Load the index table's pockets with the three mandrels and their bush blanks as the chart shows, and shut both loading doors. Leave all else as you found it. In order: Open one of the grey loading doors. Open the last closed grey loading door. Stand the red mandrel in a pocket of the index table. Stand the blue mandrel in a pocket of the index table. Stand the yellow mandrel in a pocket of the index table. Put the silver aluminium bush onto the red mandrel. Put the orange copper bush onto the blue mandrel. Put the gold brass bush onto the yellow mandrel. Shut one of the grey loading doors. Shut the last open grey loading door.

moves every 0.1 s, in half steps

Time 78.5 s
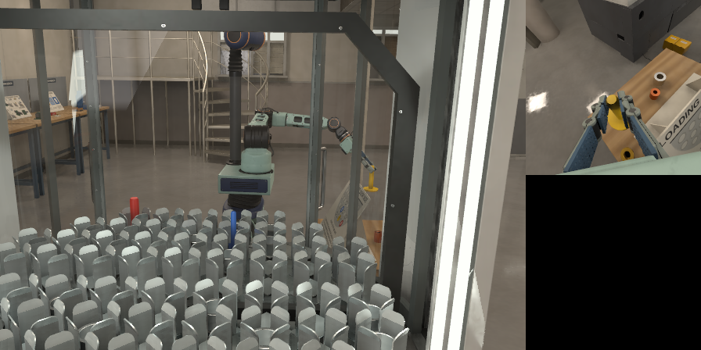C514 R632619789561569462446501416020e502567825

R474412457500506500500
R483446470500504500500
hold
R502498501
hold
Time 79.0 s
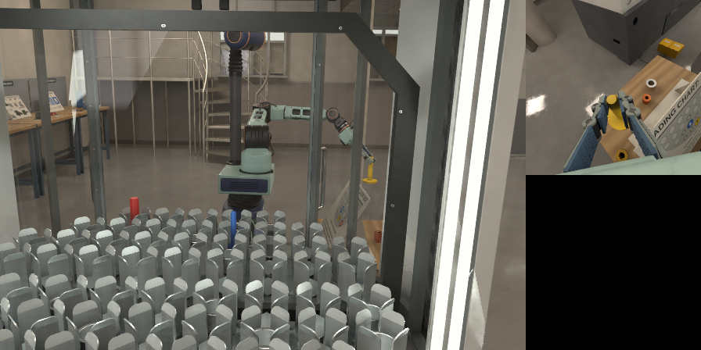C514 R629610784560569460444500417020e499560824

hold
hold
R483468470500506500500
R465440437499512502500
R456436415499516502500
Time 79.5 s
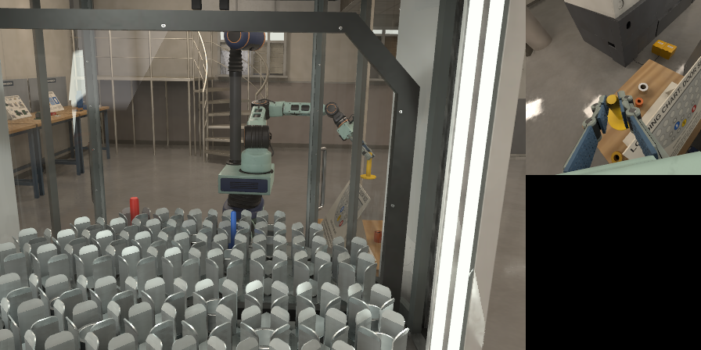C514 R624601775557570457440500420020e498557823

R458450410500518500500
R456462404500520500500
R455468404498520499500
R454472399498522499500
R454474401500522500500
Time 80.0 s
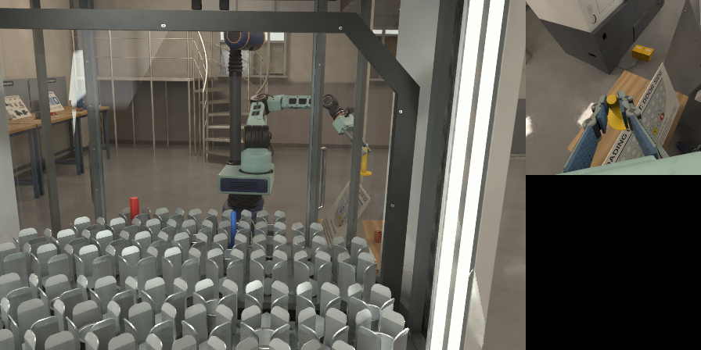C514 R613592749549570447426501432020e498550821

R452476400499524502500
R447478400497524501500
R445480406498526499500
R443482409498528499500
R439484408499528502500
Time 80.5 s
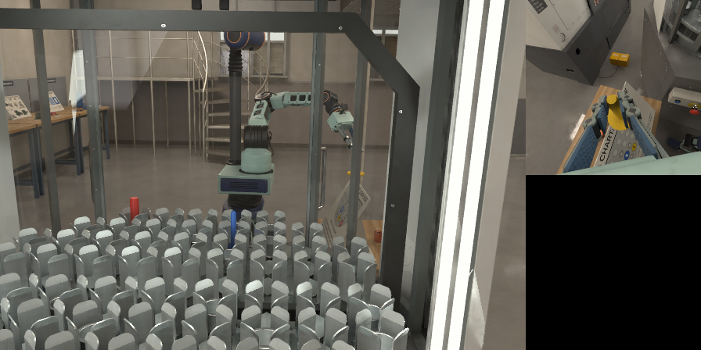C514 R600587725537570438414500449020e504548820

R437484409500530500500
R436486410498532499500
R431488411498532499500
R430490414499532502500
R429490416499534502500
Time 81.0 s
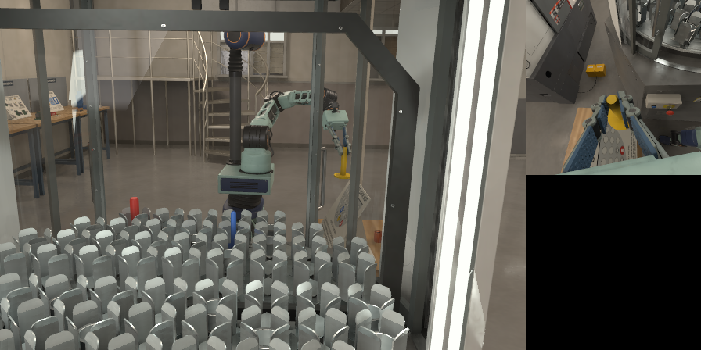C514 R580583697515570430402500479020e516547817

R425492414498536499500e563496474
R425492419498534499500
R421494419500536500500
R423496420499536502500
R422496421497536501500
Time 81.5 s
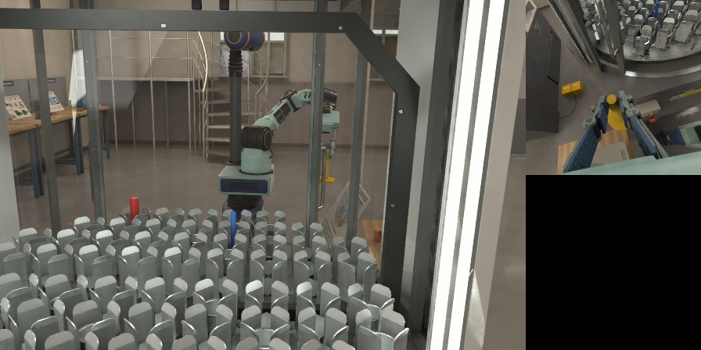C514 R560582675491570429401500513020e536545808

R419494422497536501500
R417494423498534499500
R419496427500532500500e568476426
R415496427500532500500e565474418
R415496427497530501500e559476411
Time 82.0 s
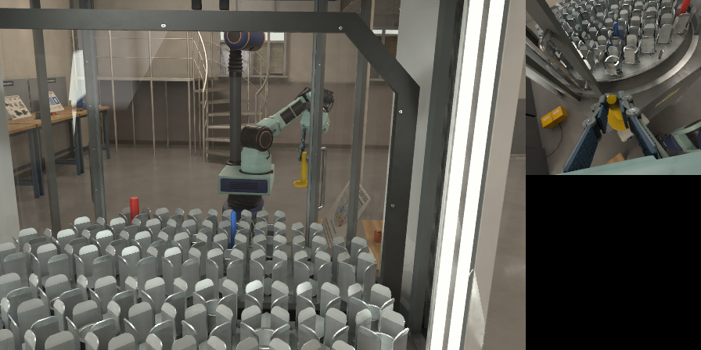C514 R537581654469570436410500543020e556539789

R416496430497528501500e552478407
R415494432498526499500
R411494432500524500500
R410494433499524502500e538488390
R410494438497522501500e535500388
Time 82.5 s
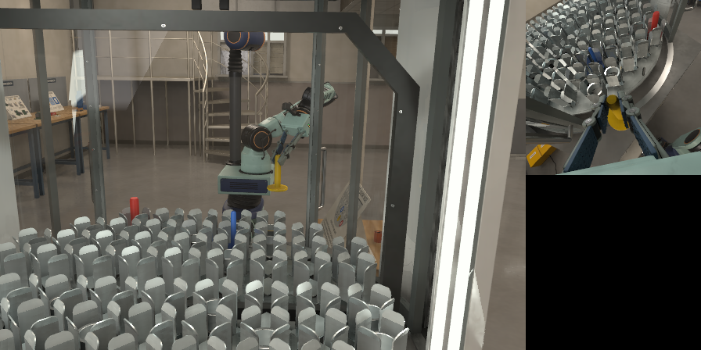C514 R513580635454570445423499564020e569533761

R411496441497518501500e519492389
R408494442500516500500
R408494442500514500500
R405494442497514501500
R409494444497514501500
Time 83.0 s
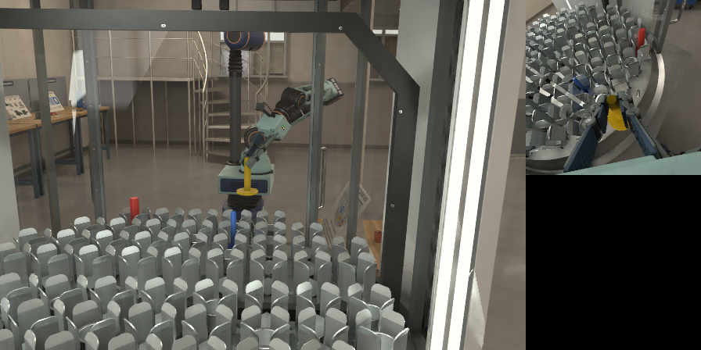C514 R487579619446570453434500575020e570528731

R407494443497512501500
R406496441498512499500
R407500439498510499500
R415506436499508502500e449490406
R432510442499504502500e454494423
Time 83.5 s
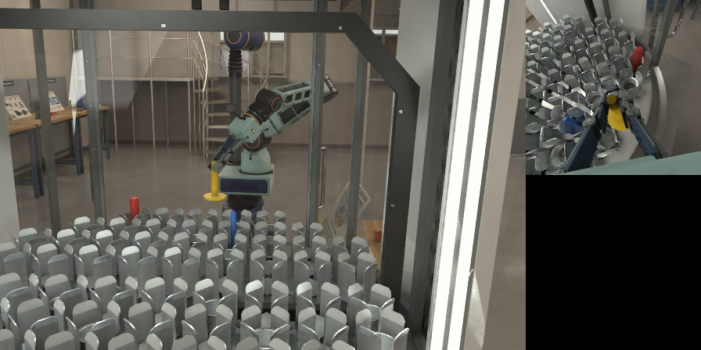C514 R463580602441570460443499582020e560524702

R450512450497502501500
R468510465
R484506477
R497502488
hold
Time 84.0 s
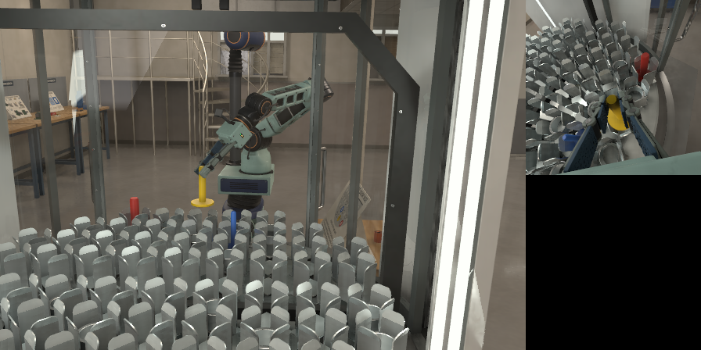C514 R456582595441569459444500583020e554525691

hold
hold
R500518500
R501538498
R501554498
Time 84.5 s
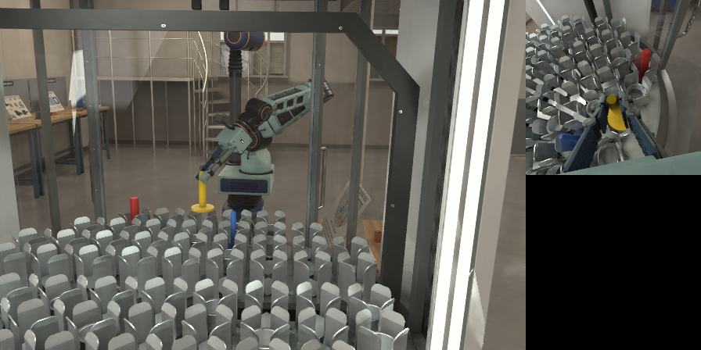C514 R456588595441569459443500582020e554526691

R500560500
R499556502
R502552501
R502550501
R502550501
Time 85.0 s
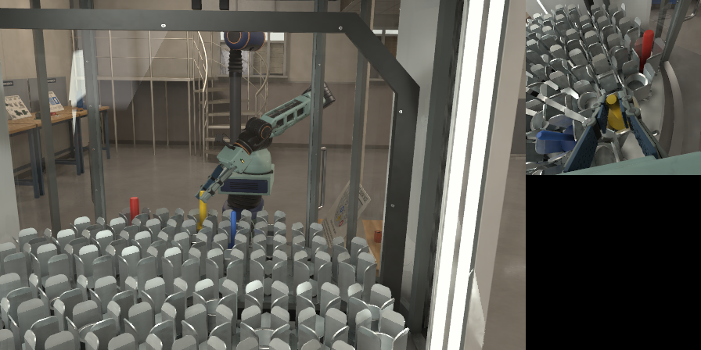C514 R456603595440569459443500582020e555531687

R500538500
R499526502
R501516503
R500508500
hold
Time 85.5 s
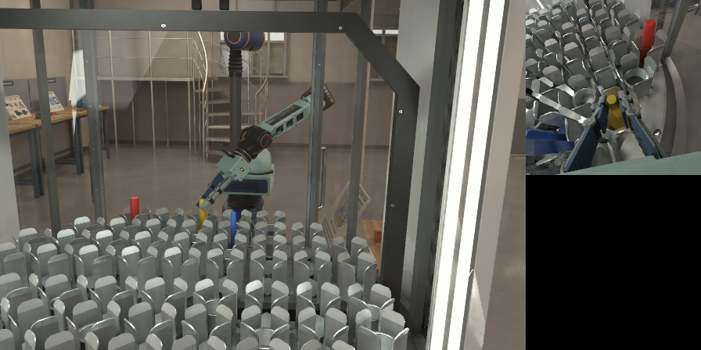C514 R456609595441569459443500582020e555532685

hold
R503502499500500500527
hold
hold
hold
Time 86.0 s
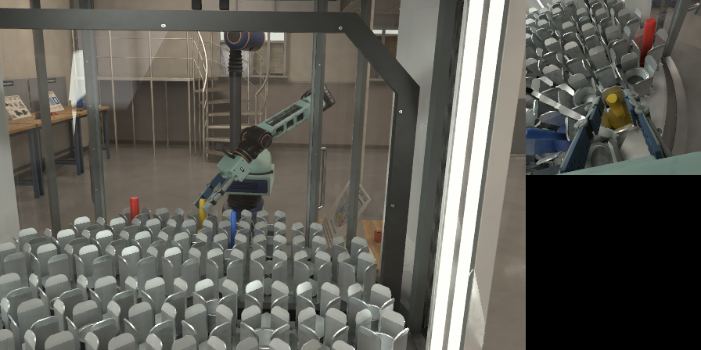C514 R457609595441569459443500582047e555532685

hold
hold
R499498502
R506482505
R516462512e510484527
R532442522500498500504
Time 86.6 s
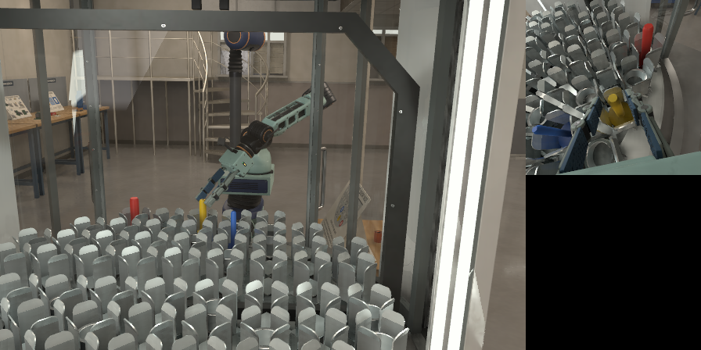C514 R459604597441569459443500582048e556531688

R539436525501498498500
R527458517
R506486505502500501497
hold
hold
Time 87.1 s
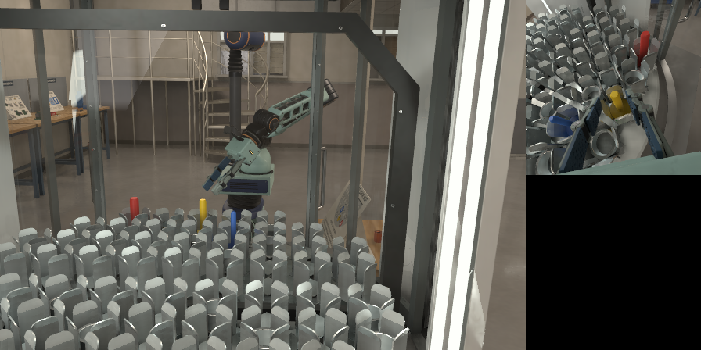C514 R463596600441570459442500582049e559528695

hold
hold
hold
R536488526501496498505
R573476552503492495510
R592470563503488495500
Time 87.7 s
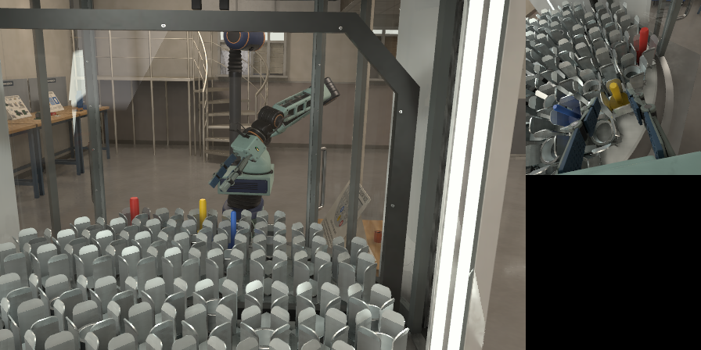C514 R471593605444571457440500580059e562526704

R590478562504488495505
R591482560505488494500
R593480561507486494505e515492604
R594482564507486494500e510498602
R593488561508488493500e510506597
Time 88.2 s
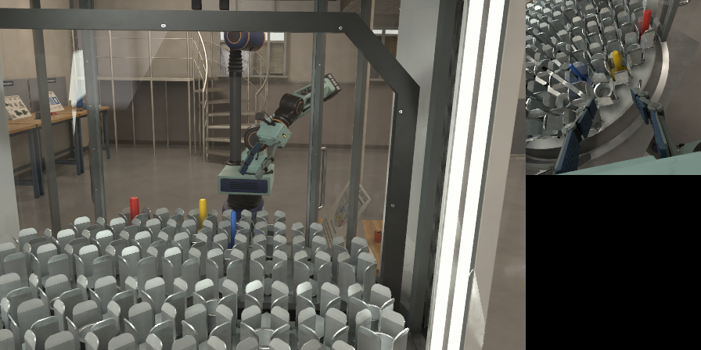C514 R495588623453575454430500571069e567524733

R593494561508490493500e506512591
R595496562508490493505e501514587
R595500562510490493500e497514582
R595502562511490492500e492514574
R595506562511490490500
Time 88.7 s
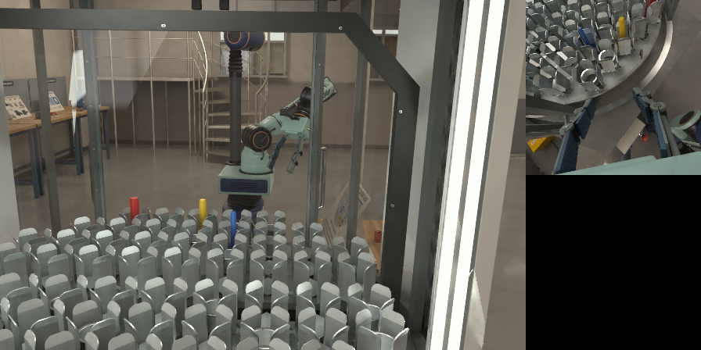C514 R520587640463581455423500564074e567528757

R595510562513490491500
R593512561512490493500
R596514560513490491505
R596516560513492491500
R595520562513492491500
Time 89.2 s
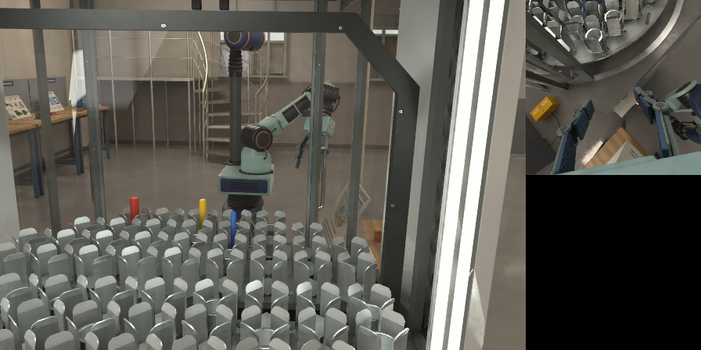C514 R545590657473588461418500557079e563532772

R595522562513490491497
R595522562513490491500
R596522560513490491500
R596524560515488492500
R593526561515486492500
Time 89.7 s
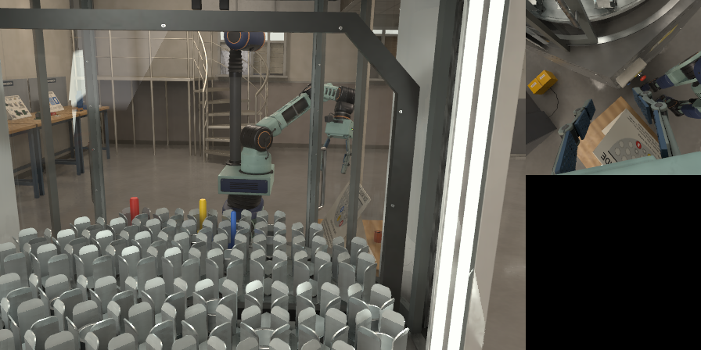C514 R570596674482594470413499549076e559534780

R593526561513486491500
R593528561512486493500
R594530559512484493500
R592530558511484494500
R591532560511482494500
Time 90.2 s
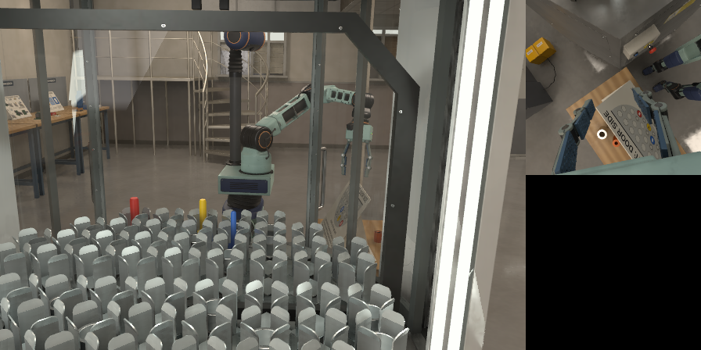C514 R595604691491597478407499536076e558535783

R589534559511482494500
R588536557511480494500
R590540558511480494500
R588546557511480496500
R583556554511482496500
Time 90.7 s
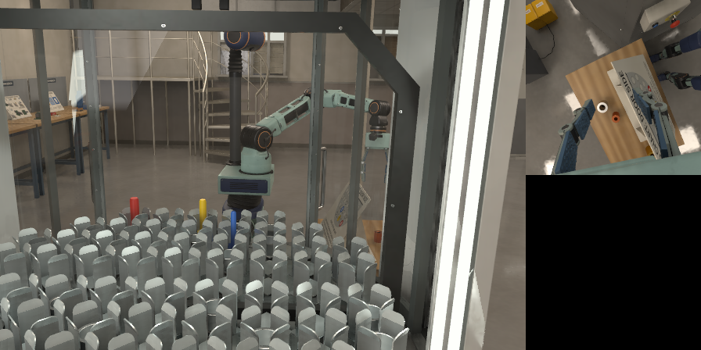C514 R618614707496599487402499519076e562539781

R576566549508484497500
R566576542506488496500
R557586538506490496500
R550594530504492497500
R542600524504494497500
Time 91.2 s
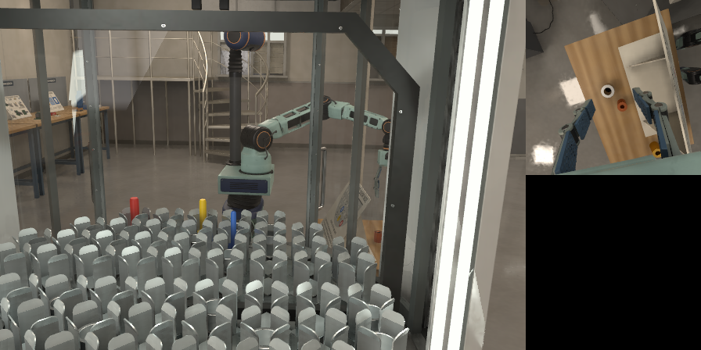C514 R635635719498600492400499508076e569550779

R533606520
R526604515e520564496
R521592512
R516574508
R509548504
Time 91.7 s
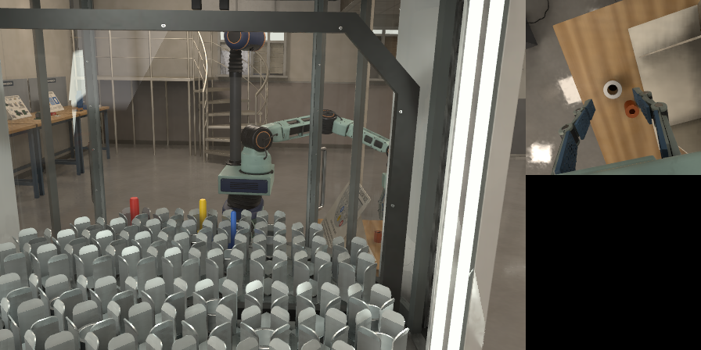C514 R642661723499600493400499507076e574565777

R505530503
R504514502
hold
R500500500
hold
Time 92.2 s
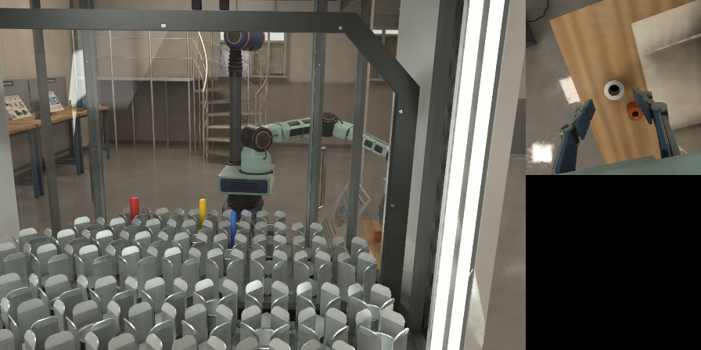C514 R643665724499600493400500507076e574568776

R500506500
R498530499
R498558499
R499572497
R499568497498498499500
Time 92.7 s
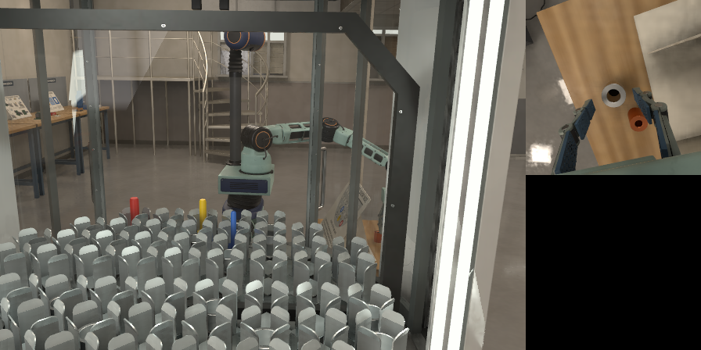C514 R642677723499600493400499507076e576574775

R499550497
R500532500
R501514498
R500508500
R500502500
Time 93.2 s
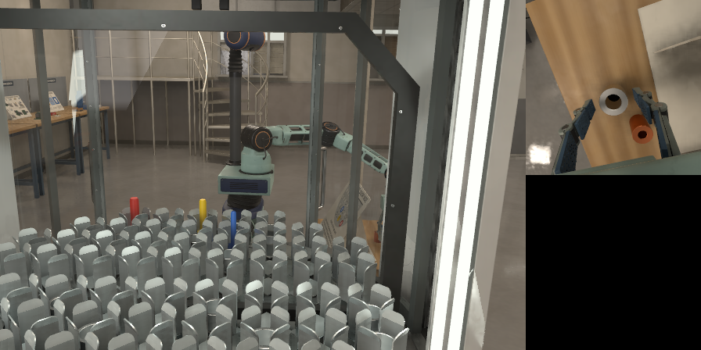C514 R642684723499600493400500506076e576578774

hold
hold
R500500500500500500460
R500500500500500500460
R500500500500500500460
R500500500500500500460
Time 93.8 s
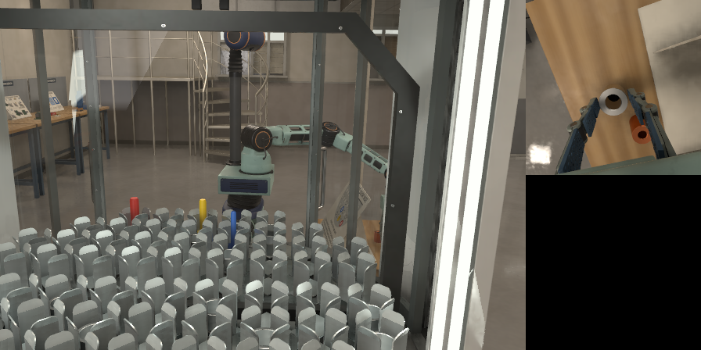C514 R642684723500600493400500506051e576578774

R500500500500500500460
R500500500500500500490
R500500500500500500490
R500500500500500500490
hold
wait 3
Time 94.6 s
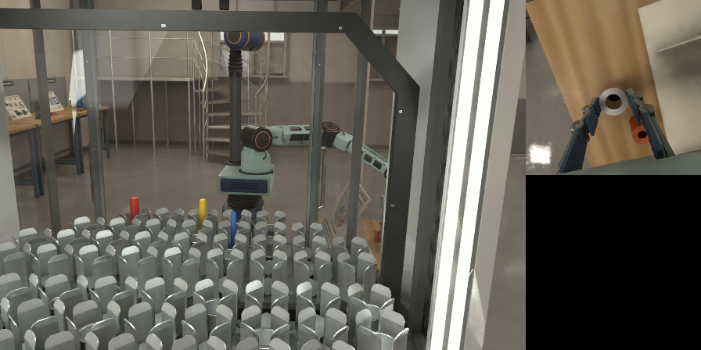C514 R642684723500600493400500506051e576578774

R500484500
R498462499502502501500
R491432496
R482408492e486446520
R476394491
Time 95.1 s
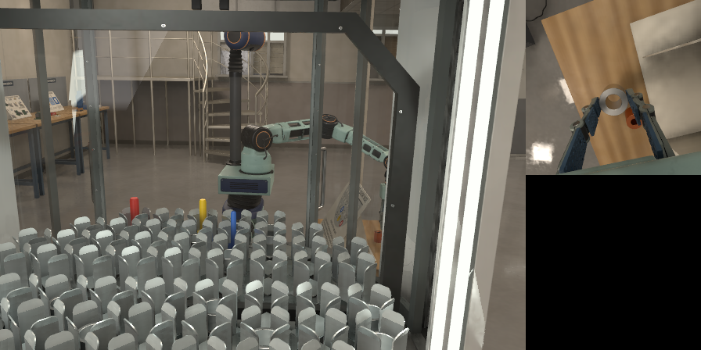C514 R640668722500600494400500507051e575570777

R475390488
R473390487
R471392486
R471392486
R470392484e478446505
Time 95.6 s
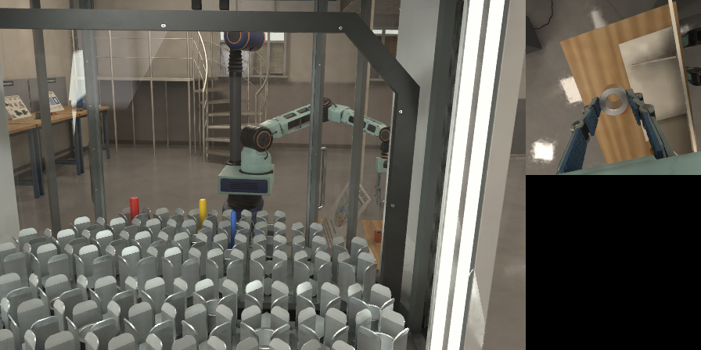C514 R632638718500600494400500507051e569551780

R465394481
R462406478
R475440484
hold
hold
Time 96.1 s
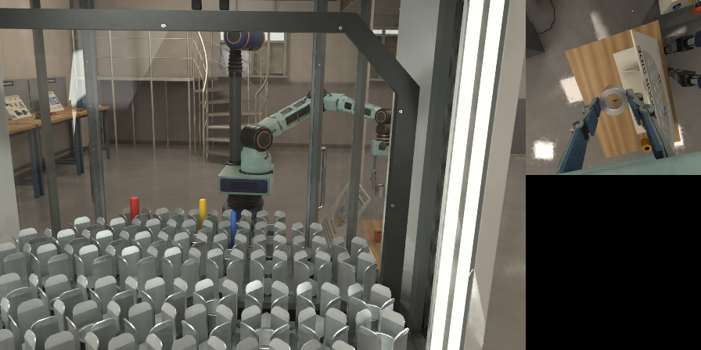C514 R626622715499600494400500507051e564541780

hold
R470464479498500499500
R442432459
R424430449
R419446442
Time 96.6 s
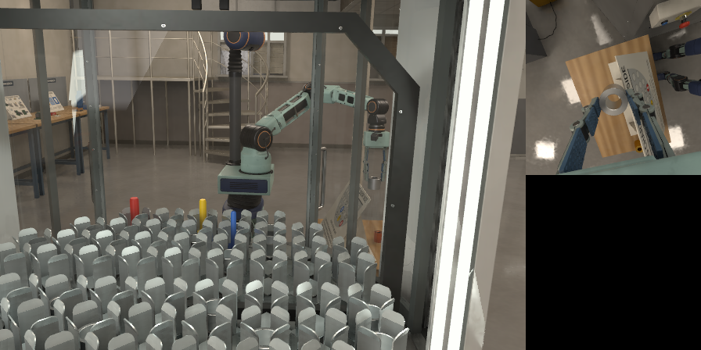C514 R614610706500600493400501507051e559533779

R417462437
R414472433
R411478432e490472478
R412482434e493476477
R409484435
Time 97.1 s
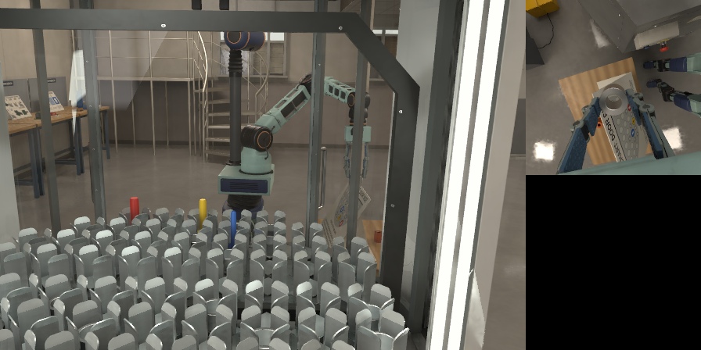C514 R591603688500600493400501507051e555523773

R405484434
R405486438
R404486440
R405488444
R401490443
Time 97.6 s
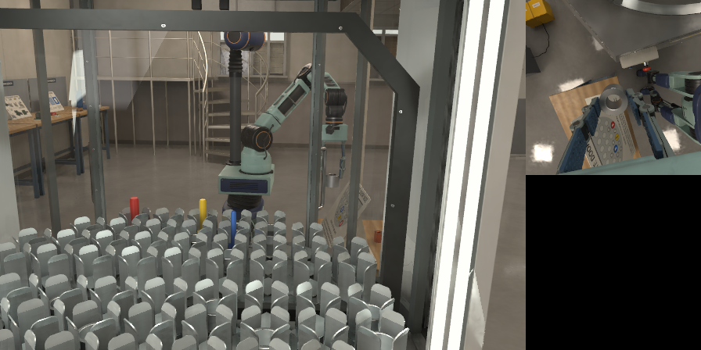C514 R565600671500600493400501506051e552514762

R400490444
R401490447
R399492451
R398492450
R399494453499500502500
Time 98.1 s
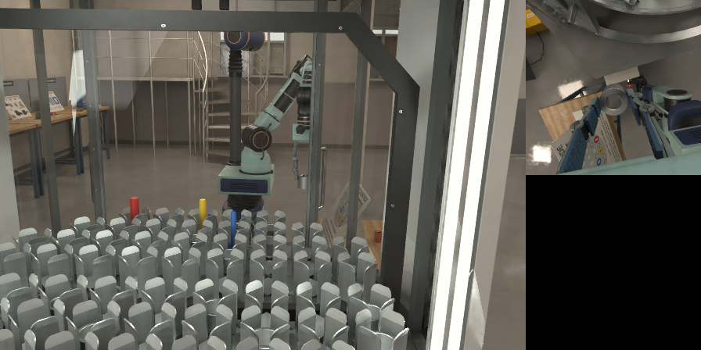C514 R538598656501600494400501506051e547505747

R399494453
R398494454
R397494456
R394494457
R394494457e481496432
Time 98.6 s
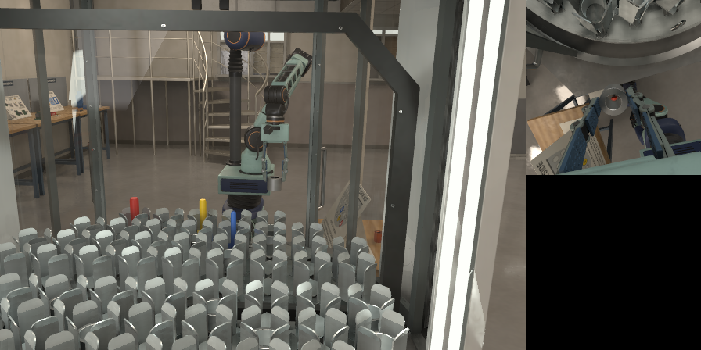C514 R510597644501600494400501506051e538499729

R394492457e485502429
R395494460
R394492462
R392490463497498501500
R393490463
